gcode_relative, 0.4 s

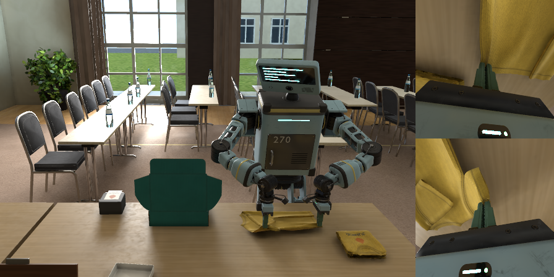R 522 -196 73, 2 -1 -100, 100 1 2, 3. L 451 82 43, 2 0 -100, -100 -1 -2, 3. Base. Camera 2015 -467 941, -96 0 -29, 0 100 1

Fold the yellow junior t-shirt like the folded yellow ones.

T1 G91 G1 X-46.1 Y-0.3 Z36.7 A0.2 B-6.8 C0.0 S0.0
T2 G91 G1 X-17.7 Y-0.1 Z18.6 A0.1 B-9.0 C0.0 S0.0
